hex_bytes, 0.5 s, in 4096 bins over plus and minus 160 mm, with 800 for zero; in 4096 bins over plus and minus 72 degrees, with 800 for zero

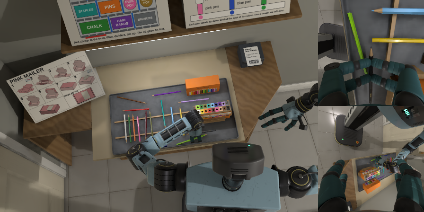R 332 1355 469, -57 80 -19, -81 -59 -7, 112, tips 19 -66 131, 19 66 131, -19 66 131, -19 -66 131. L 8 1706 545, 0 100 -1, -12 1 99, 0, tips 19 7 108, 19 -7 108, -19 -7 108, -19 7 108. Base. Camera 1729, -10 92 38, 99 10 0

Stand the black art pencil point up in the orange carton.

8007FC7FE8008008000008008008008008008008008008008008008007B08225537F46C1A93FFF800800800800800800800800800800800800800800800
